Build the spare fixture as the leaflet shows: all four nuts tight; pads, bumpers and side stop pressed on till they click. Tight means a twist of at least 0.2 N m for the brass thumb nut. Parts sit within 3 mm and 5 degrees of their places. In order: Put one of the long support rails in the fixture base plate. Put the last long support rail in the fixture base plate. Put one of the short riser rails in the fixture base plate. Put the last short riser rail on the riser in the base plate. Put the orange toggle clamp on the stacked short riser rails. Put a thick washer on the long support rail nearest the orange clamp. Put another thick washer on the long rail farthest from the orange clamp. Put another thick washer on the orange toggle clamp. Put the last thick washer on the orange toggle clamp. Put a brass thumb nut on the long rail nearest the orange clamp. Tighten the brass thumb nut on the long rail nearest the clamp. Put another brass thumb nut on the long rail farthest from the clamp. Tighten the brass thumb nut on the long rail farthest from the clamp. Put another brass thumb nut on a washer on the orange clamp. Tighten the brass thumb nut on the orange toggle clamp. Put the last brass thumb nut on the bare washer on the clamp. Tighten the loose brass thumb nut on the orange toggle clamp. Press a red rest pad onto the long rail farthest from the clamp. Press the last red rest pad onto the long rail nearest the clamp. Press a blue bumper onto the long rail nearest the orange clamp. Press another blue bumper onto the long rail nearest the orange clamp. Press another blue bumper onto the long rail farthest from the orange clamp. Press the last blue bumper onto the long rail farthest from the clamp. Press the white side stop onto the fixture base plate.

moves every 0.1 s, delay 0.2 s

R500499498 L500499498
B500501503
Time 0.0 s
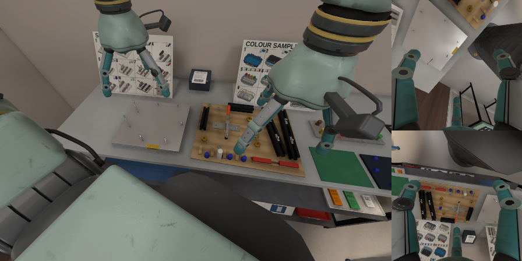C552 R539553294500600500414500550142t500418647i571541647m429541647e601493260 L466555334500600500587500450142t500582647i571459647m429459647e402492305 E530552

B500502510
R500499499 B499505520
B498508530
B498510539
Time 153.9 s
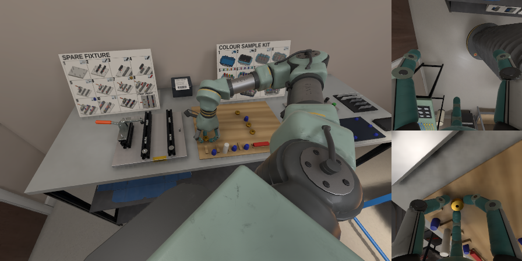C549 R514630353500600500581500559029t500477646i520511646m481511646e581550352 L393555226500600500573500568142t500582647i571459647m429459647e401493156 E457549

Rt500504500i496498500m504498500
Rt500504500i496498500m504498500
Rt500502500i501500500m499500500
Rt500504498i494497497m506496497
Rt500509495i488493493m512493493
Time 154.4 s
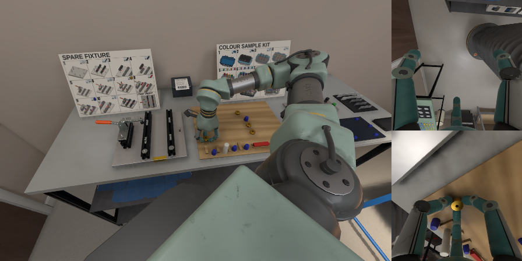C549 R514630354500600500581500559023t500482647i517510647m483510647e581550352 L393555226500600500573500568142t500582647i571459647m429459647e401493156 E457549

R500498500t500512494i483490491m517490491
R500495500
R500490499m515492492
R500486499i484492492
R501482499
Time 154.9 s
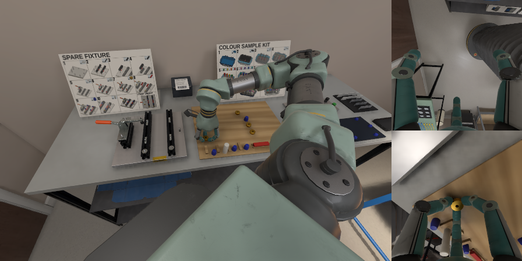C549 R513629354500600500581500559019t500483646i516509646m485509646e581550351 L393555226500600500573500568142t500582647i571459647m429459647e401493156 E457549

R501480499
R501480498
R500484498
R500489499
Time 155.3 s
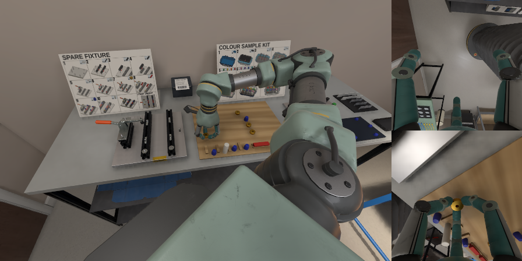C549 R514624354500600500581500559019t500483646i516509646m485509646e582548351 L393555226500600500573500568142t500582647i571459647m429459647e401493156 E457549

hold
hold
hold
R493494497500491500500
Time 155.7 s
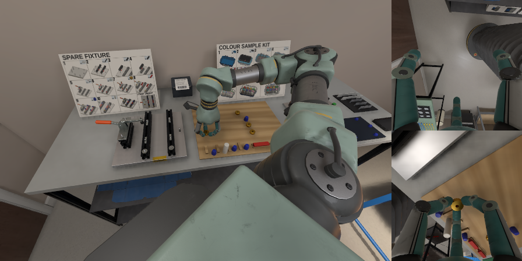C549 R514620353500600500581500559019t500483646i516509646m485509646e583547351 L393555226500600500573500568142t500582647i571459647m429459647e401493156 E457549

R484490494500481500500e480490509
R471487489500472500500
R462488485500468500500
R452490481500464500500
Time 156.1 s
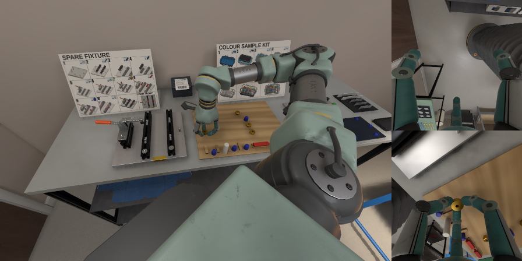C549 R510618352500600500571500570019t500483646i516509646m485509646e577545353 L393555226500600500573500568142t500582647i571459647m429459647e401493156 E457549

R445490479500462500500
R442490478500461500500
R442491477500461500500
R442493477500461500500
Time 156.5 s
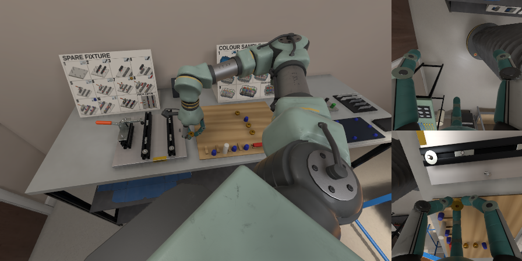C549 R492615346500600500533500594019t500483646i516509646m485509646e556540359 L393556226500600500573500568142t500582647i571459647m429459647e401493156 E457549

R442494477500462501500
R445495479500463501500
R450497481500466501500
R458499484500469500500
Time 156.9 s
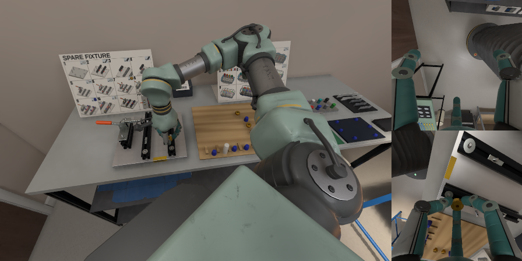C549 R473613339501600500490500600019t500483646i516509646m485509646e538537361 L393556226500600500573500568142t500582647i571459647m429459647e401493156 E457549

R466501487500472500500
R476503490500476501500
R484504493500480501500
R492503496500487501500i485491492
